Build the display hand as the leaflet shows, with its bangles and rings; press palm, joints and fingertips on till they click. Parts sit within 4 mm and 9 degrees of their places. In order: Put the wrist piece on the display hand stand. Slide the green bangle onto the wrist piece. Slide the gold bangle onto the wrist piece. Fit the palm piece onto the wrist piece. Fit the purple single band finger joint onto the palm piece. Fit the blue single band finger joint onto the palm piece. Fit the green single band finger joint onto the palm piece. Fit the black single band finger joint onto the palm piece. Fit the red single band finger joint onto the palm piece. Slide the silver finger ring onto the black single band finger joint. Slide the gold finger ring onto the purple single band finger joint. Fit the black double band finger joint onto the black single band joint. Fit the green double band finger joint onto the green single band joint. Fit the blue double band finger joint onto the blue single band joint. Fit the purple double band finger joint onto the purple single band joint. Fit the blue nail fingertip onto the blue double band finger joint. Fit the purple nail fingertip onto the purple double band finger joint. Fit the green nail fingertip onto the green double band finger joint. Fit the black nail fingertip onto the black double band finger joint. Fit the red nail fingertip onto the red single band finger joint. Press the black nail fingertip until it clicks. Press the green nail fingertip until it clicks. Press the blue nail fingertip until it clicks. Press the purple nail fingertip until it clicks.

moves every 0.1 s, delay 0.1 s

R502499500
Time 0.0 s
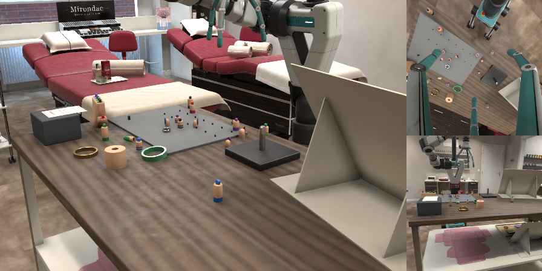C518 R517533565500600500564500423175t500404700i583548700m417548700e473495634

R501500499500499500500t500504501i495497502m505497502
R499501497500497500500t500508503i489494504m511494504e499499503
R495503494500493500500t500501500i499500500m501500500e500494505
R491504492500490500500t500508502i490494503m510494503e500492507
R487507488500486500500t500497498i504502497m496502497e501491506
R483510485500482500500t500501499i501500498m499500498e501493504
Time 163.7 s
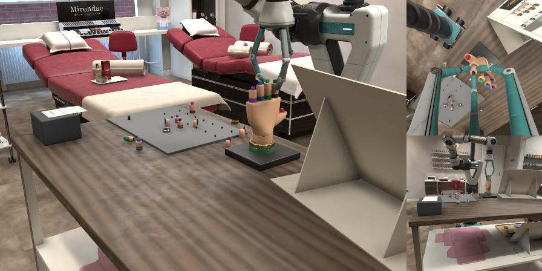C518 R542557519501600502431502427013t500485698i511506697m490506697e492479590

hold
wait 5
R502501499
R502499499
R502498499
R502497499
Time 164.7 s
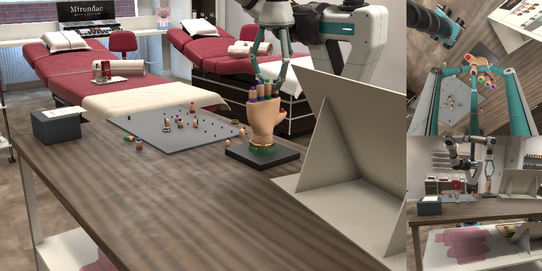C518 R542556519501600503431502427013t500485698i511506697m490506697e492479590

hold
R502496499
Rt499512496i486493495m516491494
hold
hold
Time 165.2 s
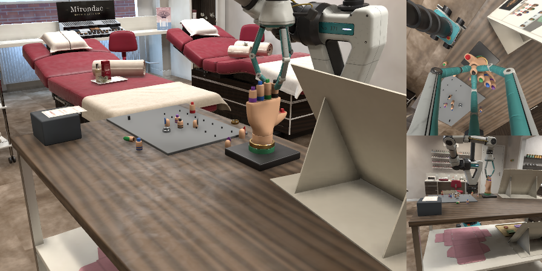C518 R542556519501600503431502427014t500485698i511506698m490506698e492479590

hold
hold
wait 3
R501498500
Rt499509497i489494496m512493495
Rt500503499i496498499m504498499
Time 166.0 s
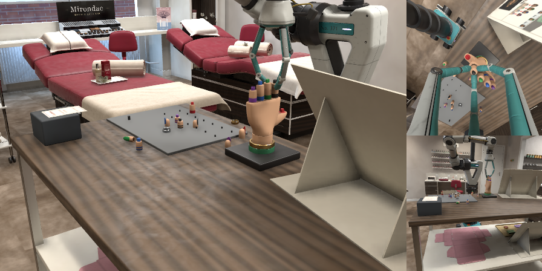C518 R542556519501600502431502427014t500485698i512506698m490506698e492479590

Rt500499500i501500500m499500500
Rt500499500i501501500m499501500
R502499500501501500500i500500499m500500499e500498502
R502499501501506500500
R502500501500510500500t500498500i502501500m498501500
R502500501500514500500t500496500i504502500m496502500
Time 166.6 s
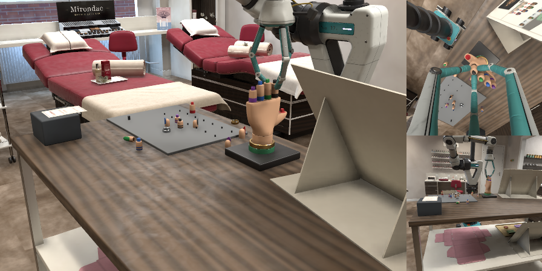C518 R543556519501600503427503431018t500483699i514507698m487507698e493478590

R502499502500514500500t500498500i502501500m497501500
R502498501500510500500t500496500i504503500m494503500
Rt500496501i504503501m495503501
R502498500i504503501m496503501
Rm498502501
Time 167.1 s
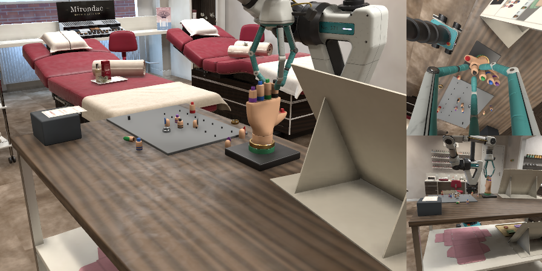C518 R543556519502600503419503442034t500477699i520512699m480511699e493477591

Rt500499500
hold
R501499500
R501498500
R501495500
R502490500
R502483500
R502476500e505491505
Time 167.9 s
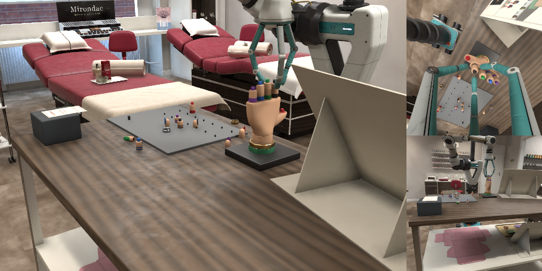C518 R543554519501600503419503442035t500476699i520512699m479512699e493476592

R501470500
R499467502500501501500
R491470511500503500500
R480476521500505500500e494496531
R469489532500507500500
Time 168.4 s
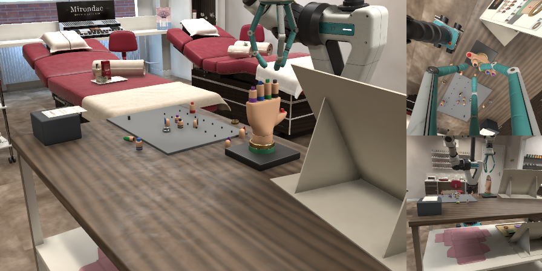C518 R541541521501600502418502443035t500476699i520512699m479512699e494472598

R461501538500508501500
R457509540500508501500e482517552
R455512540500508500500
R456512539500508500500
R457513539500508501500t500501500m501499500e490522551
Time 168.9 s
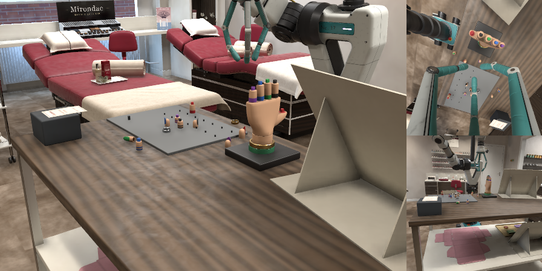C518 R522542538502600501411502454035t500476699i520512699m479512699e487479621

R458514540501508501500m500500501
R460516541501508501500m499500500
R463519541501509501500m499500500e498526550
R465522540500509501500t500499500
R469525540500508501500
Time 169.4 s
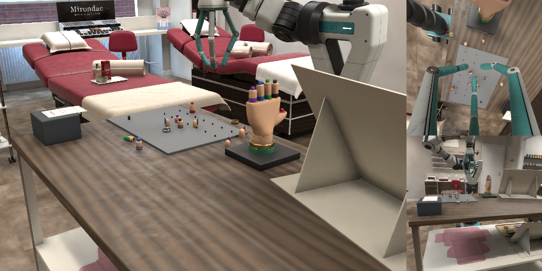C518 R502550556501600501406502466034t500477699i520512699m479512700e485489643

R473529540500508501500
R475534541501508501500e508530545
R477535541501508501500m501500500
R479535543500508501500t500501500
R482533546500508501500
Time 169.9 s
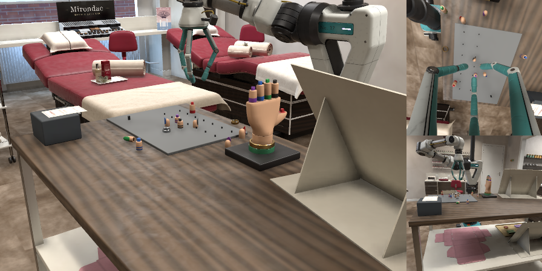C518 R490565574501600501403501477035t500476699i520512699m479512700e488503663

R487529549500508501500
R493524550500508501500
R500517549500508500500
R506512546501507500500
R509507540501505500500
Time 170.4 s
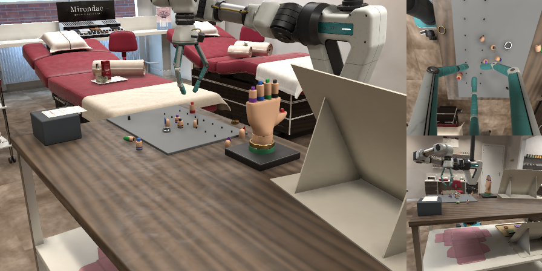C518 R484577596501600500401501490034t500477699i520512699m480512700e498520684

R509506535501503501500
R508509530
R507515525
R505521517
R503524509
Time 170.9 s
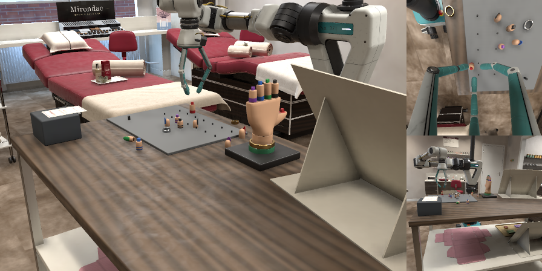C518 R487582610500600500400500493034t500477699i520512699m480512700e509530694

R502524503
R502522501
R502517500
R502513499
R502509499
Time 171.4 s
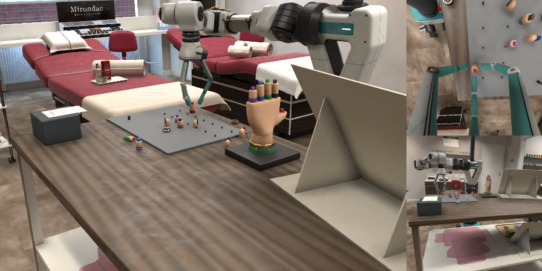C518 R488592612500600501400500493034t500477699i520512699m480512700e511532696

R501506499
hold
R501500500
hold
hold
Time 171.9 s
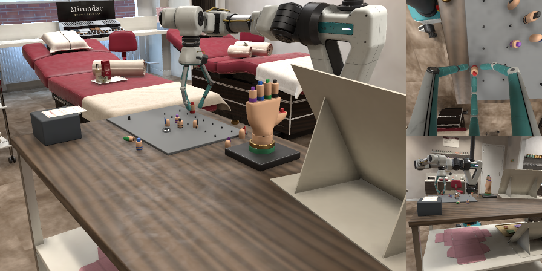C518 R487594612500600500400500494034t500477699i520512699m480512700e511532696

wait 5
R501497499
R501496499t500504499i495497499m506496498
Rt500502500i499499501m502499500
R501498499t500504500i497498500m503498500
Rt500502500i498499500m502499500
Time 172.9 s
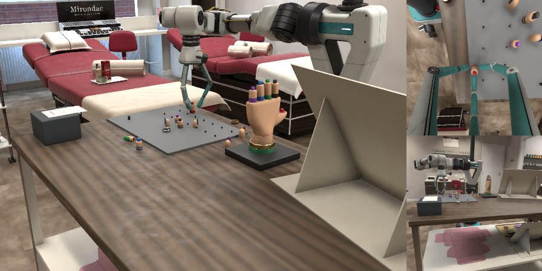C518 R487594612500600500400500494028t500479699i518510699m483510699e511532696

Rt500508498i489494497m511494497
Rt500501500i499499500m501499500
Rt500505499i494497499m505497499
Rt500510497i489494496m511494496
Rt500513495i484491493m516491493
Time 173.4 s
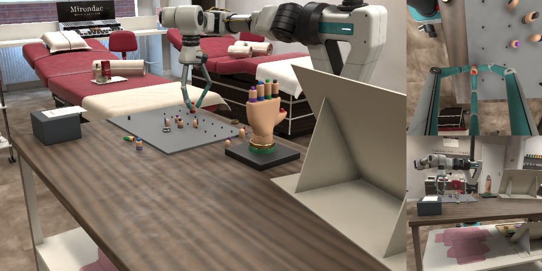C518 R487594612500600500400500494017t500485698i513508698m488507698e511532696

hold
Ri486490494m514491494
Rt500510497
hold
Rm514492495
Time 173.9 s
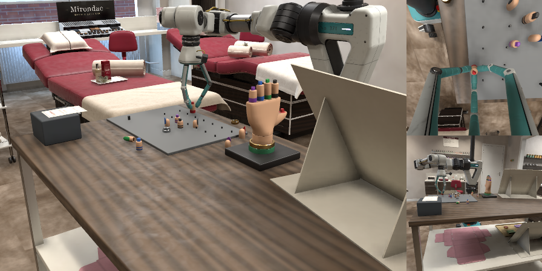C518 R487594612500600500400500494014t500486698i512507698m489506698e511532696

hold
hold
hold
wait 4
R501495499
R501490499
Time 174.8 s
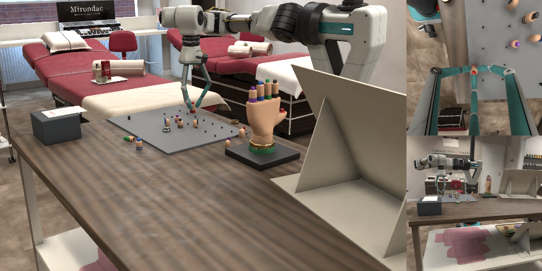C518 R487594612500600500400500494014t500486698i512507698m489506698e511532696

R500481498
R500475497
R499471493
R498472487500499500500
R495477473500497500500
